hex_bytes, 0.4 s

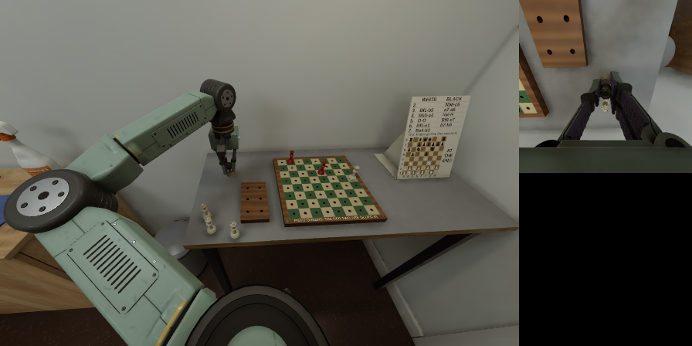R -107 405 463, 0 100 0, -100 0 -3, 14. Base. Camera 488, 0 68 73, 100 0 0

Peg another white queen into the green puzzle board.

7BD69A430800800800EC4800800800
